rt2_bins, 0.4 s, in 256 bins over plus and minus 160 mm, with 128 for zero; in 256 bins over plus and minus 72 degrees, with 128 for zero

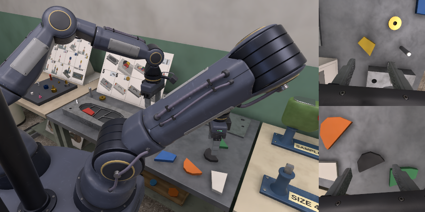R 365 -418 861, 0 0 -100, 98 19 0, 78. L 463 -158 918, 0 0 -100, -97 26 1, 63. Base. Camera -252 -375 1391, 82 22 -53, 27 -96 1

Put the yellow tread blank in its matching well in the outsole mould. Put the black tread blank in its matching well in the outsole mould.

0 128 128 128 128 128 128 74 139 118 91 129 128 101 109 128 128 128
